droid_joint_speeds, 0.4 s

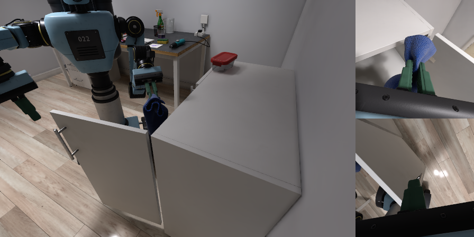R joints 91 32 -81 86 94 -89 29, 517 -126 855, 6 19 -98, 43 -89 -15, 0. L joints 15 -8 3 138 -5 -94 -8, 471 242 830, 85 3 -53, 2 -100 -1, 10. Torso joints 96. Camera 1031 169 1155, -76 23 -61, 29 96 -1

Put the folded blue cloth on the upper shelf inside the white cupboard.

[0.00, 0.00, 0.00, 0.00, 0.00, 0.00, 0.00, 1.00, -0.12, 0.00, 0.00, -0.02, 0.06, 0.07, -0.02, 0.95, 0.000]
